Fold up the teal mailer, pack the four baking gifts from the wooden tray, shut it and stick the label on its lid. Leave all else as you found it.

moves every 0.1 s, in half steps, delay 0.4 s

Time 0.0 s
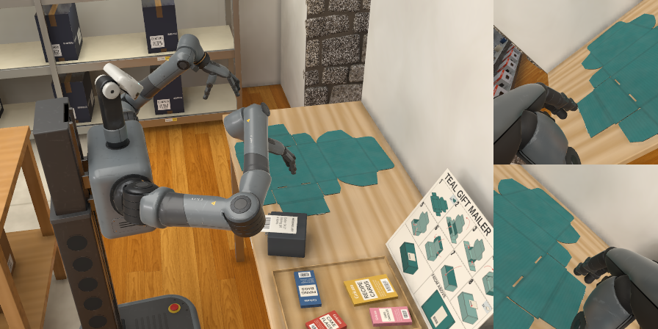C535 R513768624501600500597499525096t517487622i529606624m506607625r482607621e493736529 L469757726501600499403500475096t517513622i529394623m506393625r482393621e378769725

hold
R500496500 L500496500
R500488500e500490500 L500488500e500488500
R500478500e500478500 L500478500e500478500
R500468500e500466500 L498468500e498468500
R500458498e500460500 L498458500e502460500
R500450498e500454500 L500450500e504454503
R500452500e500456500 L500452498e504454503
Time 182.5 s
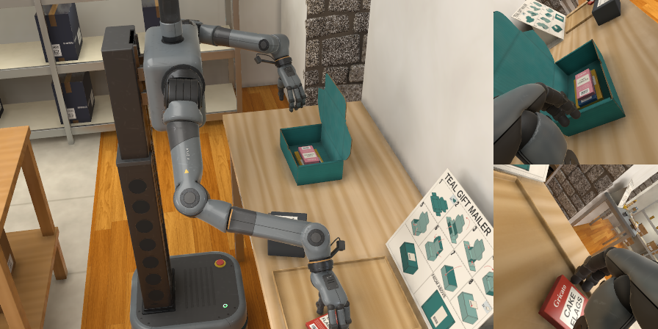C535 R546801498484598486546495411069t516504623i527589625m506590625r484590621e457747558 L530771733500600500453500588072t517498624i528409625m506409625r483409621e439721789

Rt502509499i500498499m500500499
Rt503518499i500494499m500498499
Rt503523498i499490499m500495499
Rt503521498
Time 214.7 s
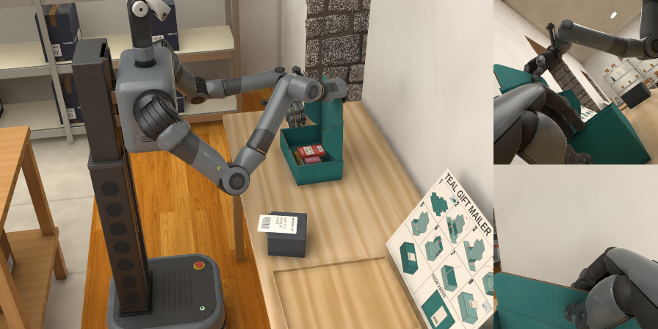C535 R566737682514576564593468518000t517540622i524555625m506553624r487551621e480767606 L536788719518560422487580559031t517477624i526430625m506429625r485430621e442769757

R489522496507500463500
R493524497507500465500e453522481
R493526497507500465500e457518480
R494530497507500465500t501523489i498478490e458516488 L500512498504500503500i500499500
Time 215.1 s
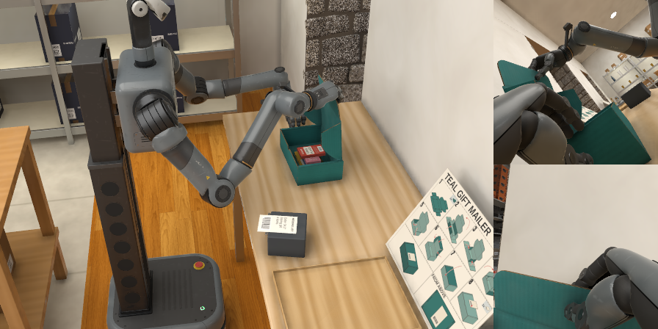C535 R563738682533565568580443516000t518541622i524556625m506553624r487550620e468775603 L536788719519560422487580559031t517477624i526430625m506430625r485430621e442769757

R496532497507502463500e458514496
R498534498507502465500e466512498 Lm500509498
R500536498507500465500
R502538498505500464500
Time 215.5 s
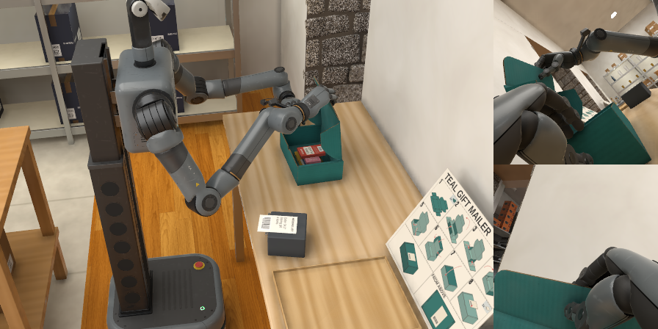C535 R559740681549549572561422512000t518542622i524557625m506553624r487550620e458780599 L536788719519560422487580559030t517477624i526430625m506430624r485430621e442769757

R504540499507502465500
R506538499507502465500 Lm500508498
R506538499506500467500
R508536500506500469500t501521490i498478489
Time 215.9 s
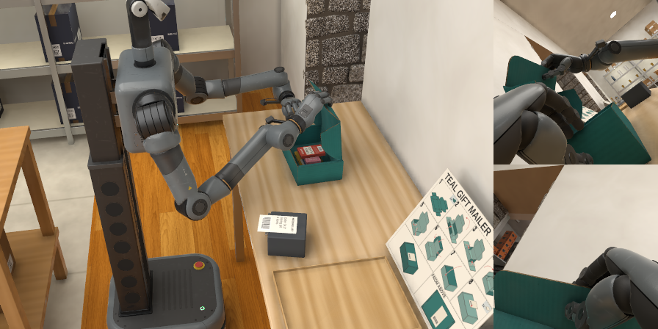C535 R557742681561529574536407507000t518542622i524557625m506553624r487551620e451783599 L536788719519560423487580559031t517477624i526429625m506430624r485430621e442769757

R511532498503500472500e522492500
R511526498501502482500e519494497
R509520498502502492500
hold
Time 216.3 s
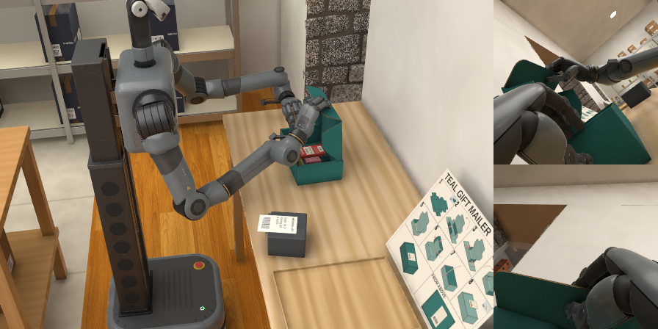C535 R556746681566506575509400501000t517542622i524556625m506554624r487552621e450783600 L536788719519560423487580559031t517477624i526429625m506430625r485430621e442769757

hold
hold
R506508499494502509500t500512496i499490496m500495498r500497499 Lm500508498
R502506498491504515500t501500500i500499500m500499500r500499500
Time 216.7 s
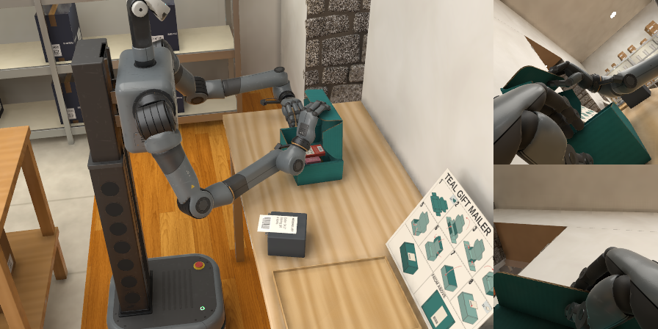C535 R556749681566493574492400498000t517541622i524555624m506554624r487553621e453782600 L536788719519560422487580559031t517477624i526429625m506430625r485430621e442769757

R500506498488508520500t500499500i500501500m500501500r500501500
R500506498483510525500t500501500i500499500m500500499r500500499
R500506500480512529500t500500499i500499499m500500499r500500499
R502510500480512529500
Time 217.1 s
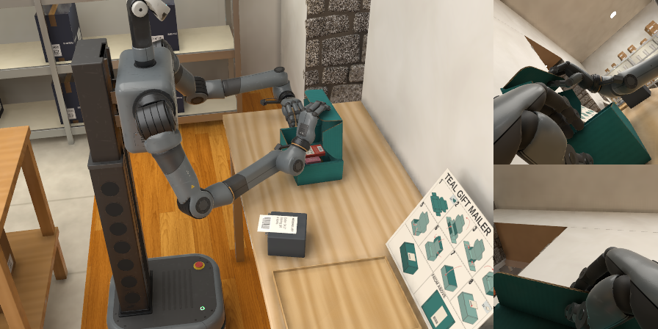C535 R556749681567495574493400500000t517541622i524555624m506554624r487553621e453782600 L536788719519560422487580559031t517477624i526429625m506430625r485430621e442769757

R502512498480512529500t500493500i500505499m500505499r500504500
R504512499480512529500t500495500i500503499m500504499r500504499
R504512499480512529500t500490501i501508499m500508499r499509498
R504512499480512529500t500494501
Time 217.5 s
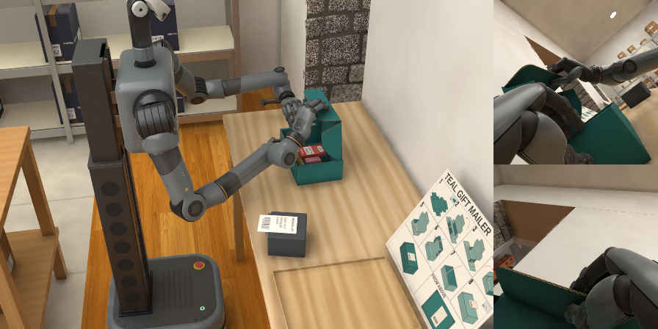C535 R555749680571514569509401510001t517540622i524558625m506557625r487556622e447784599 L536788719519560422487580559031t517477624i526429625m506430625r485430621e442769757

R502512500480512529500t500490501i501509499m500509499r499509498
R502510500480512529500t500494501i501505500m500506500r499508499e512498510 Lm500507498
R502510502480510529500t500492501i501508500m500508500r499510499e525494499
R502508502481510527500r500504501e537490489
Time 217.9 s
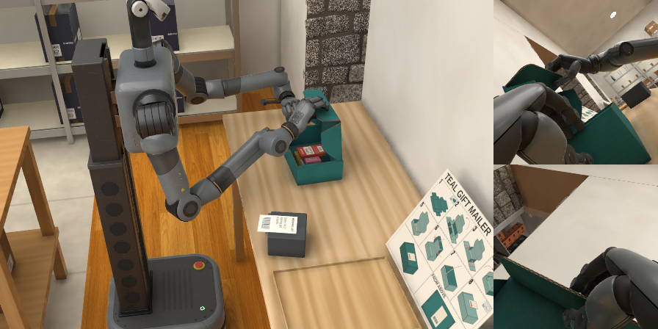C535 R554750680571536560528407522014t517534622i525564624m506564624r486563621e443785601 L536788719519560422487580559031t517477624i526429625m506430625r485430621e442769757

R500508502480512529500t500493500i500505500m500506500r500502501e546486484
R501510504480512529500e554484484
R507520505483508523500t500496500i500502501m500502500r500501500e545484486
R513532505488506518500i500500501e532488490
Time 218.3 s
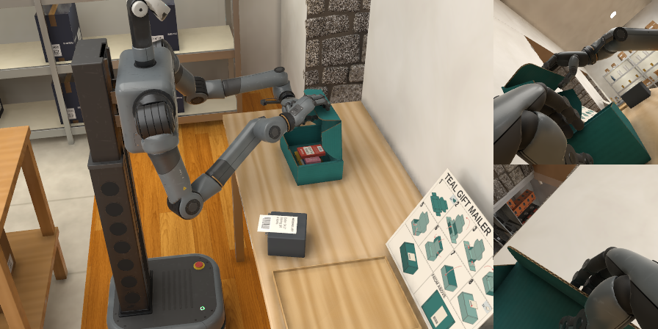C535 R553751679567557548547418531035t517524624i526576624m506576624r485575620e446785603 L536788719519560423487580559031t517477624i526429625m506430624r485430621e442769757

R523544506i500498501m500498500r500499500e517494497
R531552508497502507500t500499500i500497500m500495500e508498502
R527546505i500497500m500492500r500495501e504498503
R518530503i500497500m500492500r501493501
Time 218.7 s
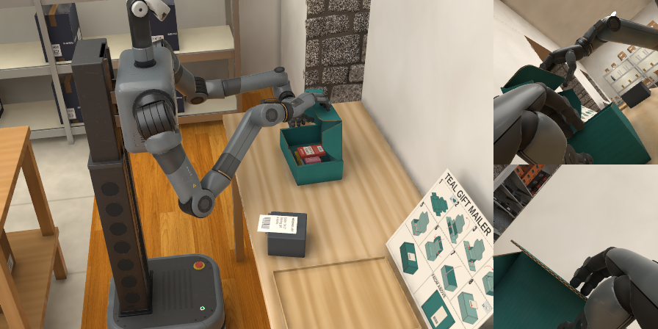C535 R552752679560572535563431536048t517518624i527582624m506583624r485579621e455782600 L536788719519560423487580559031t517477624i526429625m506430624r485430621e442769757

R510516502r501493500 Lm500508499
Rm500499501r501493500
hold
Rm500501500r500495500
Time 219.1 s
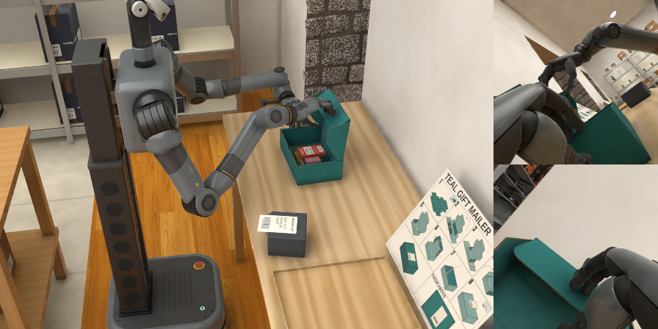C535 R556758680558575532565434537047t517516624i527579625m506581624r484582621e457781600 L536788719519560423487580559031t517477624i526429625m506429624r485430621e442769757

hold
Rr500497499
R502508498r500498499
R490500500
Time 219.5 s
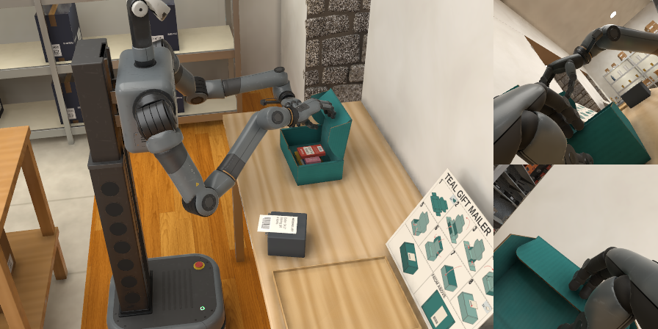C535 R557759680558575532566434537045t517516624i526577625m506577625r485577621e457781600 L536788719519560423487580559031t517477624i526429625m506429625r485430621e442769757

R478486500r500499500
R471466503r500501500 Lm500509498
R473448503499500504500i500501500r500502500
R486438508497500507500r500503500 L500500498
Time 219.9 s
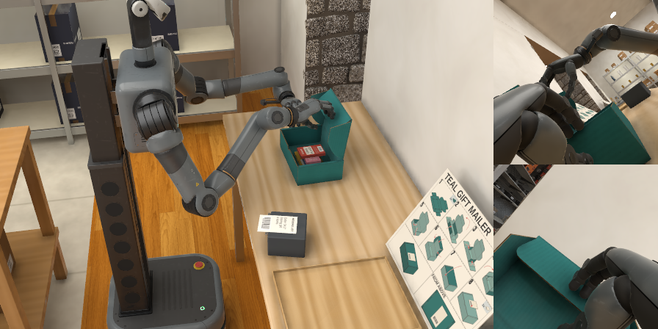C535 R556759680557576532566435537045t517516624i526577625m506578624r485575621e457781600 L536788719519560422487580559031t517477624i526429625m506429625r485430621e442769757

R504438511493500513500t500498500i500502500m500502501r500504500e573468514 L500490498
R515446519488498522500m500502500e592452522 L500482500m500506498
R520454524482498529500t500497500i500502500m500502500r500503500e600436529 L500478502m500500499
R521460528481500533500t500497500i500502500m500502500r500503500e598424533 L499486506m500494501
